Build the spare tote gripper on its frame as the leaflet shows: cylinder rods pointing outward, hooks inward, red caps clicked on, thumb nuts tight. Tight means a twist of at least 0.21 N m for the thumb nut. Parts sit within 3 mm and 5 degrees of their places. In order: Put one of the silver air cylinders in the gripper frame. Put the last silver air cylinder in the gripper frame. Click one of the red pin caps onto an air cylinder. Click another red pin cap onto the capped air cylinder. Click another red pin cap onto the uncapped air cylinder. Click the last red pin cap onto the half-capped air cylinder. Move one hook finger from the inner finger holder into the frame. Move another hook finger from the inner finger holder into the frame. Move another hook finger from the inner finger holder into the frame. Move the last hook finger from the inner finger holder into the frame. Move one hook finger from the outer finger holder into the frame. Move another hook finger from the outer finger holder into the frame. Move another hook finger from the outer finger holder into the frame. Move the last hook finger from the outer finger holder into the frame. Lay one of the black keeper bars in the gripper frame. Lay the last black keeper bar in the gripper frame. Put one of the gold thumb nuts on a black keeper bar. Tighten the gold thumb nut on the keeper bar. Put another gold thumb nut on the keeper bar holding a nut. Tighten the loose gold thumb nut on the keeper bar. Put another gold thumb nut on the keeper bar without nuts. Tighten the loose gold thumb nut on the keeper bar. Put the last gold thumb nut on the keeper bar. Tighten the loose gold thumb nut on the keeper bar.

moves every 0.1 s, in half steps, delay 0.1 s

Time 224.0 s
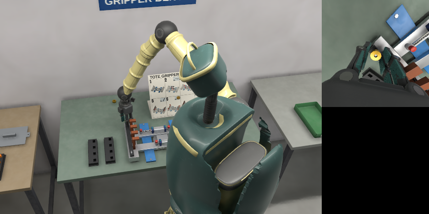C543 R454874615500600500562500421034e512711610

hold
R501498497500468500500
R502496499500422500500e532512533
R500496500500394500500
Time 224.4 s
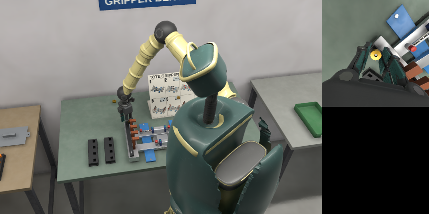C543 R454874615500600500568500427033e513711611

R500498500500384500500
R500500500499384498500e548534548
R500500500499388498500
R499500498500390500500
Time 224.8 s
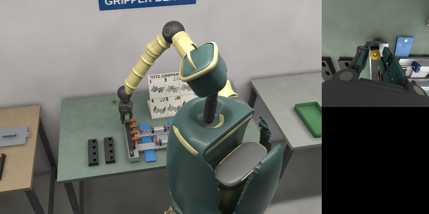C543 R454873615500600500600500503033e523717621

R499502498500394500500
R500500500499396498500e529530527
R500500500499394498500
R499500498500394500500
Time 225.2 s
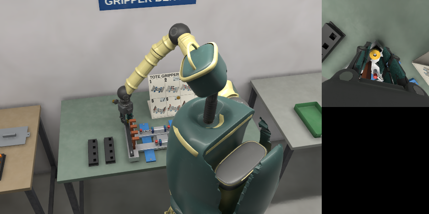C543 R454873615500600500566500575033e531724629

R501502497500396500500
R499500498499398498500e528534524
R500500500499400498500
R500502500500400500500
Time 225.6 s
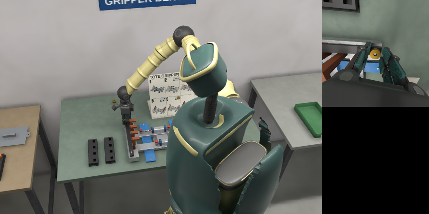C543 R454873615500600500492500600033e537731634

R499500498500400500500
R499498498499398498500
R500500500499398498500
R500500500500400500500
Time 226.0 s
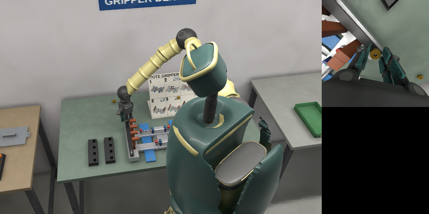C543 R454873615500600500424500565033e541736637

R501500497500400500500
R499500498500400500500
R499500498500398500500
R500500500501398497500
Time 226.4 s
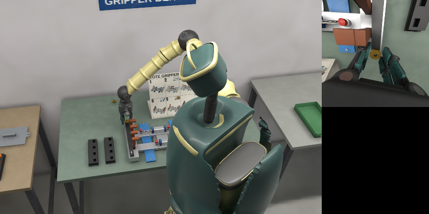C543 R454873615500600500400500495033e544739639

R500500500501400497500
R499500498500398500500
R499500498500398500500
R500500500499404498500e511518507
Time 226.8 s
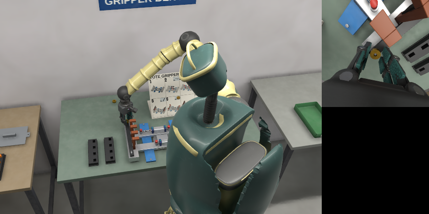C543 R454873615500600500433500426033e545742640

R500500500499424498500e514522508
R500500500500452500482
R499500498500476500500
hold
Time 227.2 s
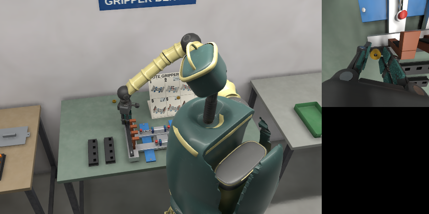C543 R454873615500600500484500401032e548745641

hold
hold
hold
R500500500501542502500
R500500500501586502500
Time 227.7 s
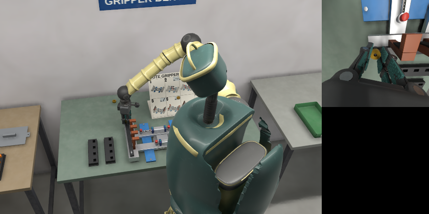C543 R454873615500600500487500401023e547745641

R500500500500600500500
R500500500500602500500
R500500500501602502500
R500500500501600502500
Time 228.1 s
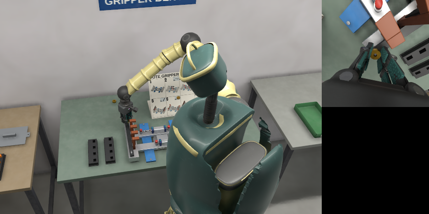C543 R454873615500600500426500433023e546744640

R500500500500600500500
R499500498500600500500e469454480
R500498500501602502500e457440471
R500498500503600501500
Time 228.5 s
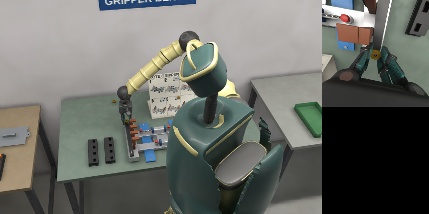C543 R454873615500600499400500504023e543739638

R500498500503602501500
R500498500501602502500e479474484
R500498500501600502500
R500498500501600502500
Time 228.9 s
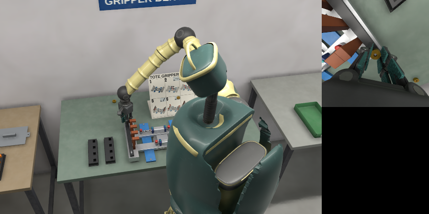C543 R454873615500600499431500573023e537732634

R500498500501602502500
R501498502503604501500
R501498502503606501500e469468473
R501498502503606501500
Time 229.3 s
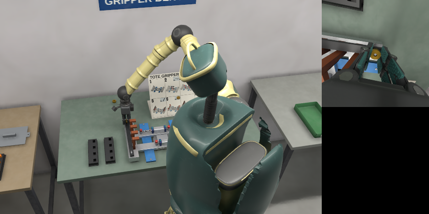C543 R454874615500600499503501600023e533727631

R499498503503608501500e465464468
R501498502503610501500
R499498503503610501500e459462460
R499498503503610501500
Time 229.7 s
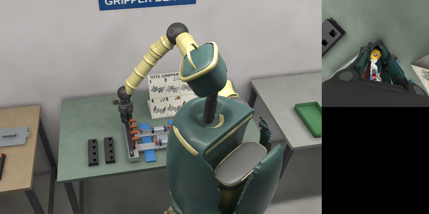C543 R454874615500600499575501566023e526721625

R499498503503612501500e454462451
R499498503501614502500e447462445
R499496503503614501500
R499496503503614501500
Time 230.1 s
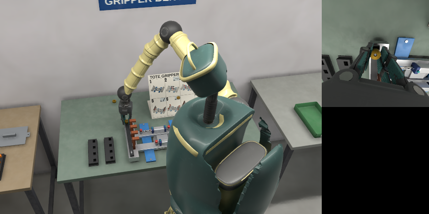C543 R454874615500600499599500485023e517714615

R499496503503596501500
R499496503503564501515
R499496503503536501510
R501496502502514499500
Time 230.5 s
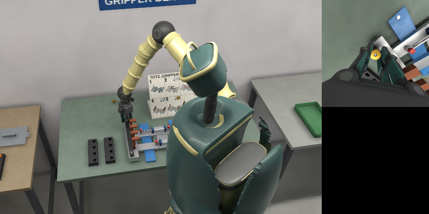C543 R454874615500600499566500425024e509709606

hold
hold
R499500498500468500500
R499500498500420500500
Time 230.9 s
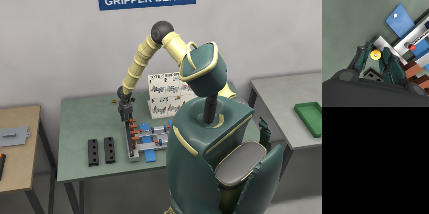C543 R454873615500600500561500421033e508709605

R501502502500392500500e541522547
R503502501499384498500
R499500498499384498500
R499500498500384500500
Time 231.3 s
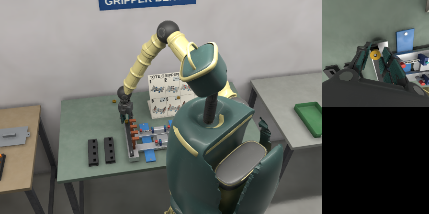C543 R454874615500600500598500482033e516713614

R502502499500384500500e542532544
R500500500500388500500
R499500498500390500500
R499500498499392498500
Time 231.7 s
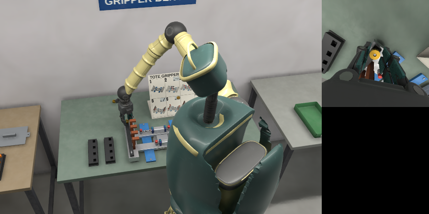C543 R454874615500600500577500564033e526720624

R500500500499394498500
R500500500500396500500e525526521
R499500498500396500500
R499500498500396500500e533534526
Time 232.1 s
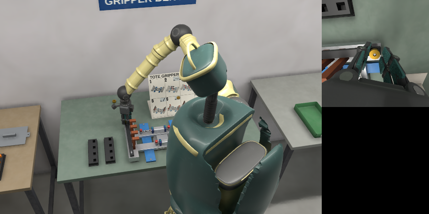C543 R454874615500600500506500600033e533727631

R499500498500398500500
R502502499499400498500
R499500498499398498500
R497500499500398500500
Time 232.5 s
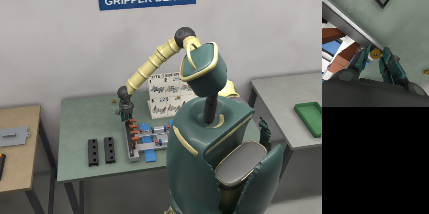C543 R454874615500600500434500575033e539733635

R499500498500400500500
R502500499500400500500
R500500500499398498500
R499500498501398497500
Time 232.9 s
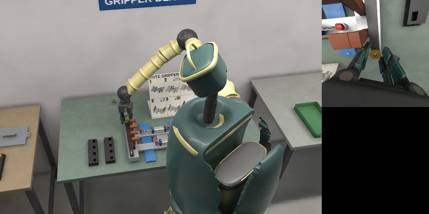C543 R454873615499600500400499508033e542737638

R499500498500400500500
R499498498500398500500
R500500500500400500500
R500500500500400500500
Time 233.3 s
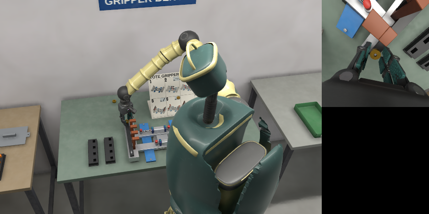C543 R454873615500600500424500435033e544741639

R500500500501410497500e514518508
R499500498501434497500
R499500498500458500482
R500500500500480500500
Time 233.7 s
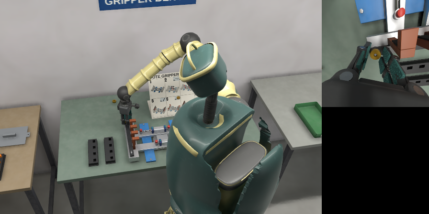C543 R454874615500600500479500402033e546744640

hold
hold
hold
hold
R500500500501544502500
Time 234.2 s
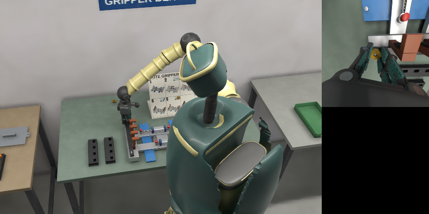C543 R454874615500600500488500401023e546744640

R500500500501588502500
R500500500500602500500
R500500500500602500500
R500500500501602502500e489482493
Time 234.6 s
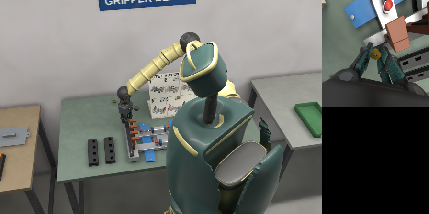C543 R454874615500600500440500420023e546743640

R500500500501602502500e472462483
R500500500501602502500
R500500500501602502500e482474487
R500500500501602502500
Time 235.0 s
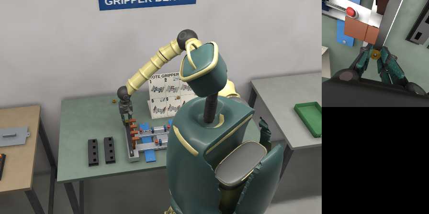C543 R454874615500600500401500486023e541737637

R500500500501602502500
R500500500501604502500
R500498500501602502500
R500498500503600501500e481472484
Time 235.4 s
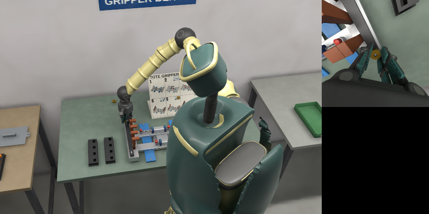C543 R454874615500600499420501560023e538733635

R500498500503602501500
R500498500503604501500
R500498500503602501500e472468476
R501498502503600501500
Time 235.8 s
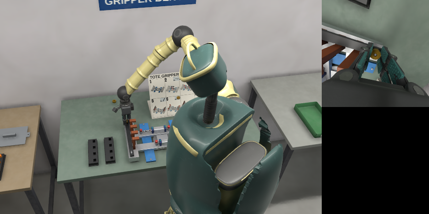C543 R454874615500600499485501599023e535729632

R501498502503596501500
R501498502503592501500e481480484
R499498503503596501500
R499498503503602501500
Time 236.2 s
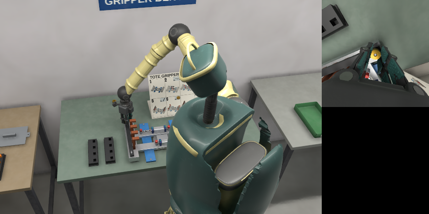C543 R454874615500600499556501583023e530724628

R499498503503606501500
R499498503503606501500
R499498503502606499500e455464453
R499498503503608501500
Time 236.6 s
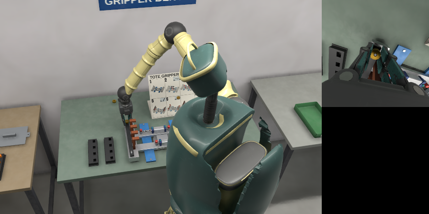C543 R454874615500600499598500518023e523718622

R499498503503608501500
R499498503502604499500
R499498503502584499500
R499496503502558499514
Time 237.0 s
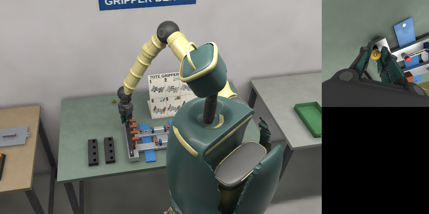C543 R454874615500600499580500440023e514712612

R499496503502530499510
hold
R502500499
R501500497500496500500
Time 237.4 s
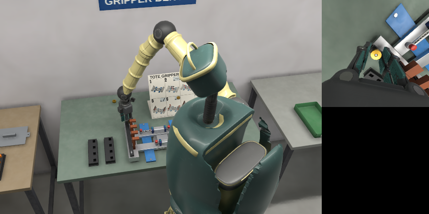C543 R454874615500600500561500420033e511710608

R499500498500460500500
R499502498500412500500e530516536
R503502501500390500500
R501500502499384498500
